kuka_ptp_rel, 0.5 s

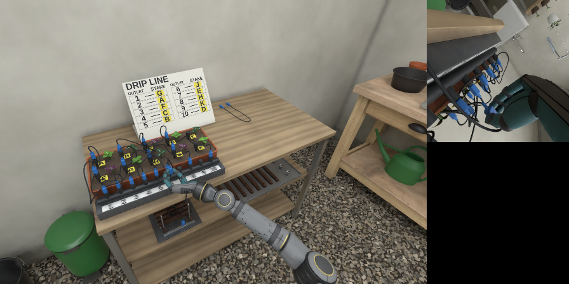R joints 41 103 107 79 -50 13 -151, 719 128 959, 98 12 15, -12 99 0, 8, tips 11 27 105, 17 47 105, 3 48 105. Torso joints 406. Base. Camera 153 214 1544, 71 -31 -63, -40 -92 0

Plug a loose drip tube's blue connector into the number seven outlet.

PTP_REL {A1 -7.09, A2 2.77, A3 9.74, A4 -15.10, A5 2.67, A6 10.60, A7 -11.30}
GRIP(0.0)
